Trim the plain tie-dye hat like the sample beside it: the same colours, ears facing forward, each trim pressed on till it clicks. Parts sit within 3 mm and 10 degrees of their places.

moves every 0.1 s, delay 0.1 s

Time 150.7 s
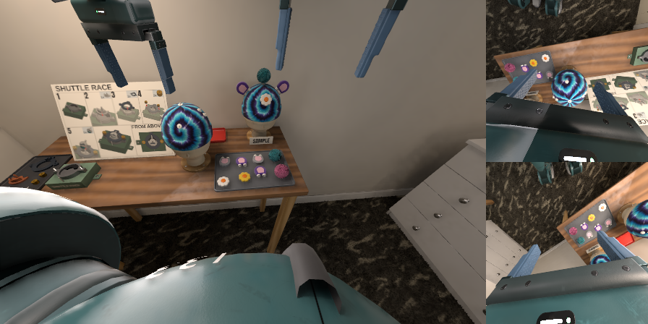C544 R531519319500600500405500530110e583499276 L452532333501600500405501530110e398490281 E518544

hold
B500499499
B501496497
B502492494
B503487490
B503483486
B504479484
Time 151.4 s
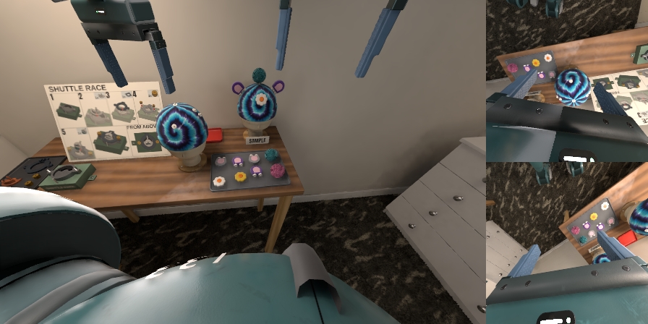C544 R531519319500600500405500530110e585499276 L452532333501600500405501530110e400490282 E518544

B504476482
B505472479
B505469476
B506467474
B506465473
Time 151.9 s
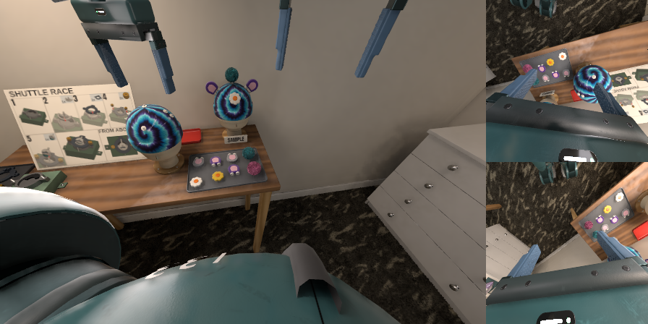C544 R531519319500600500405500530110e585499275 L452532333501600500405501530110e401490282 E518544

B507464472
B507463471
B507462470
B507461470
B507461470
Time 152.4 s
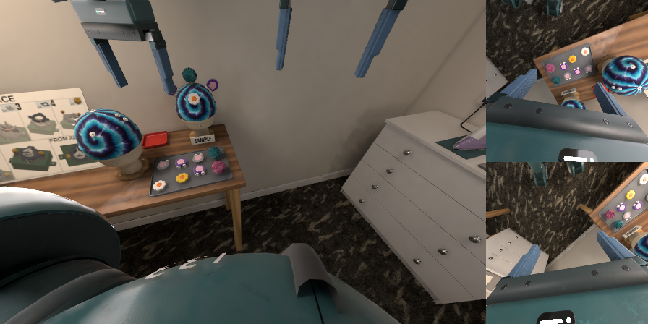C544 R531519319500600500405500530110e586499275 L452532333501600500405501530110e401490282 E518544

B506462471
B506464472
B506466473
B506468475
B506470477
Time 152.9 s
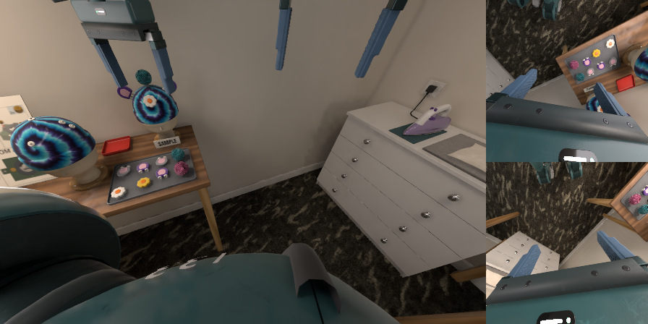C544 R531519319499600500405500530110e585499275 L452532333501600500405501530110e401490282 E518544

B505473479
B504476481
B504480484
B503483487
B502488491
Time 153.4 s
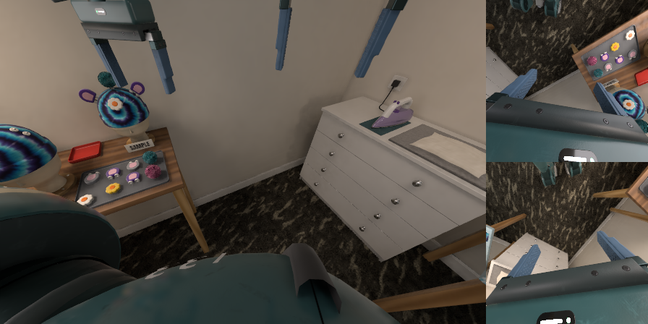C544 R531519319499600500405499530110e584499276 L452532333501600500405501530110e399490282 E518544

B502492494
hold
hold
hold
hold
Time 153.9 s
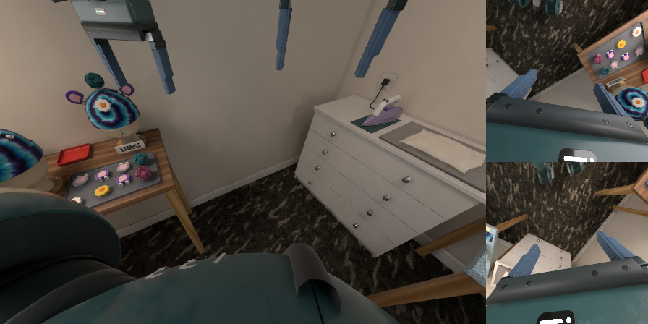C544 R531519319500600500405500530110e583499276 L452532333501600500405501530110e398490281 E518544

hold
hold
hold
hold
E512500
E538500
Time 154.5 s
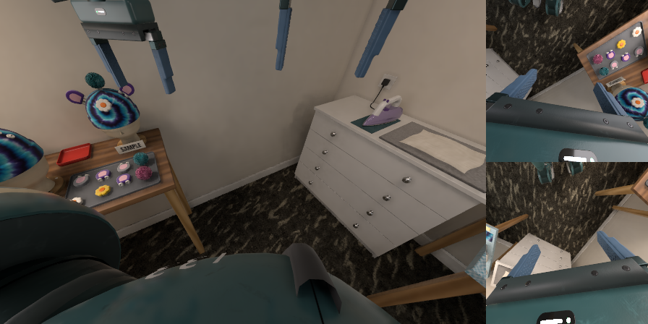C544 R531519319500600500405500530110e583499276 L452532333501600500405501531110e399490282 E518544

E572500
E602500
E619500
E619500
E601500
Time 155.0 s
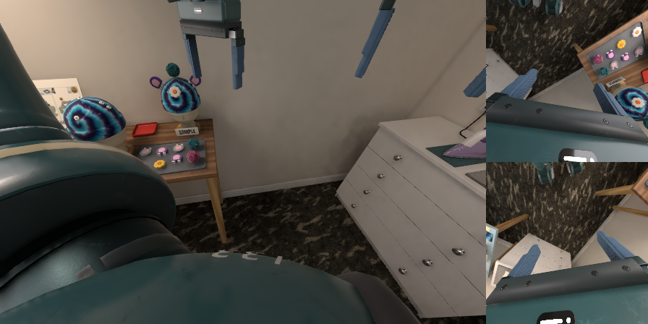C544 R568519298500600500427500568110e596499237 L502532345501600500427501569110e432490321 E543544

E569500
hold
hold
hold
hold
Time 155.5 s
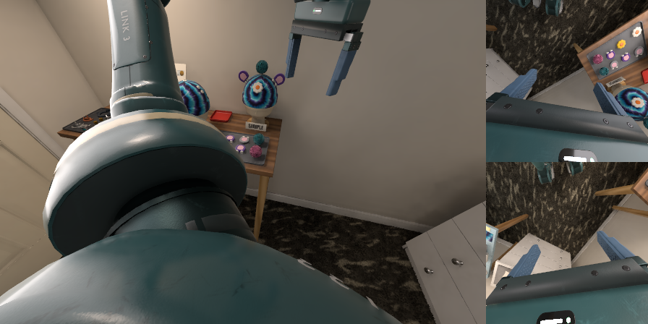C544 R586519275500600500451500587110e595499208 L537532339500600499451501587110e463490338 E561544

hold
hold
L495507507500498500460
L490515515500496501460
L485522524500494502460
L481527530501492502460
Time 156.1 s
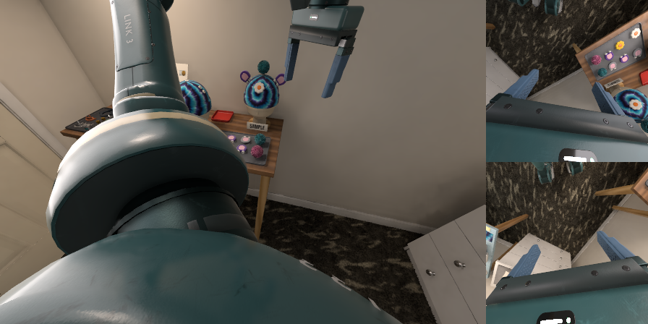C544 R586519275500600500451500587110e595499208 L535536343499600499448500585095e461494340 E561544

L476533536501490502466
L472538540501489502500
L471540542500488503500
L471540541500487503500
L471539540500487502500
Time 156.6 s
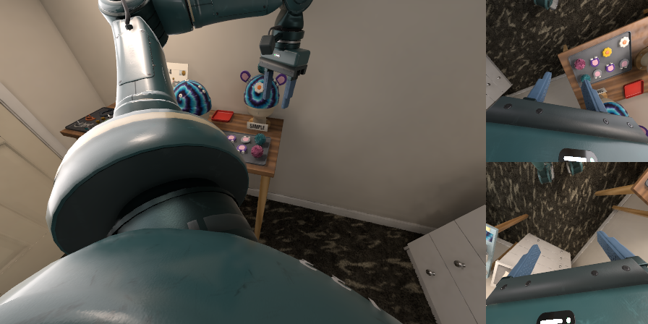C544 R586519275500600500451500587110e595499208 L521555364495600499432498573057e451511346 E561544

L471539541500486501500
L471541541500485501500
L471543540499484500500e491547505
L472543539499484500500e494554504
Re500500501 L472542538499484500500e499548502
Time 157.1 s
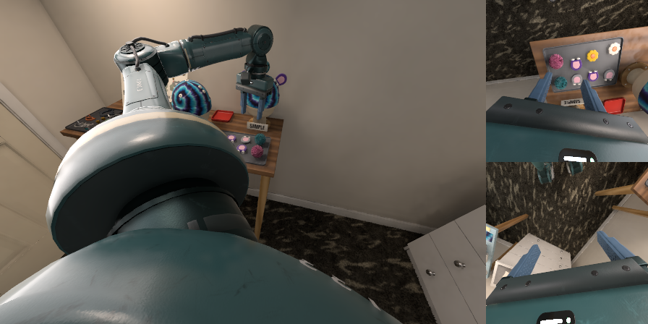C544 R586519275500600500451500587110e595498208 L506577385495600496415498552057e444536349 E561544

L472541536498484500500e499528499
L473540535498484500500e503520500
L477536532499486500500e507522501
L480533529499488500500
L484528523500491500500
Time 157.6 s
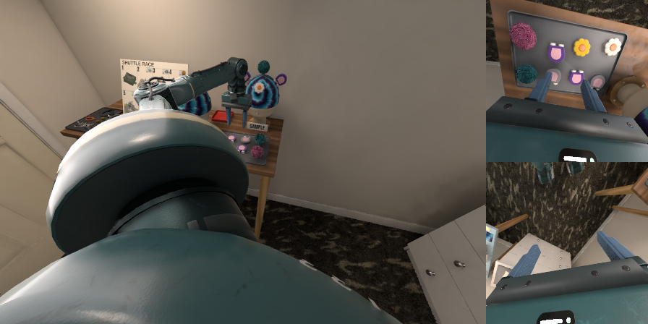C544 R586519275500600500451500587110e595499208 L492599403498600491404500527057e447550349 E561544

L488523517501493500500
L492516510501496500500
L496509505
L499505502500499500500
hold
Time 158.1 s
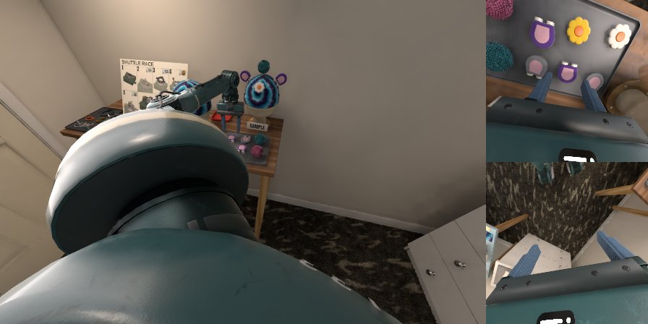C544 R586519275500600500451500587110e595499208 L487608409499600490402501518057e450555350 E561544

hold
hold
hold
L499506501
L499513500
L499516499
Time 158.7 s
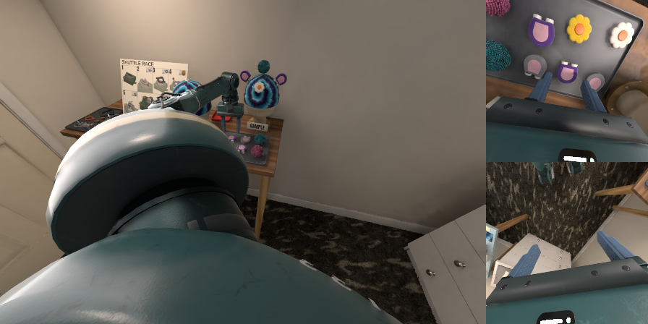C544 R586519275500600500451500587110e595499208 L487611409499600490402501518057e450556349 E561544

L499516499500501500500
L500515500
L500513499
L500510499
L500507499
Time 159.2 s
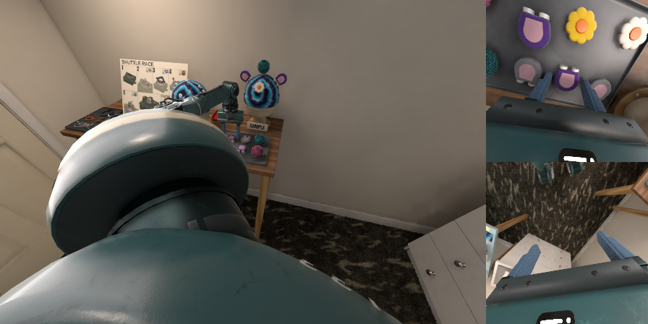C544 R586519275500600500451500587110e595499208 L487618409499600490402501519057e451559349 E561544

L500505500
L500503500
hold
hold
hold
L500500500500500500460
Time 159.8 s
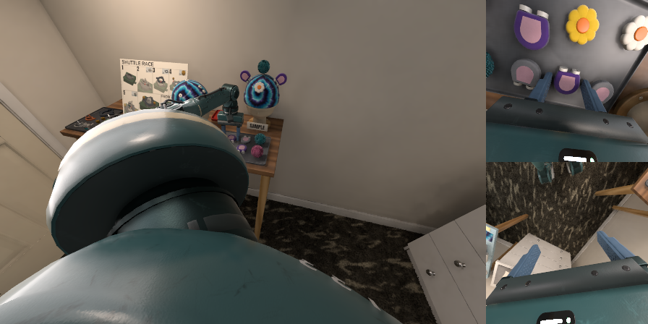C544 R586519275500600500451500587110e595499208 L487620409499600490402501519057e451560349 E561544

L500500500500500500460
L500500500500500500460
L500500500500500500460
L500500500500500500490
L500500500500500500490
L500496502502499499490
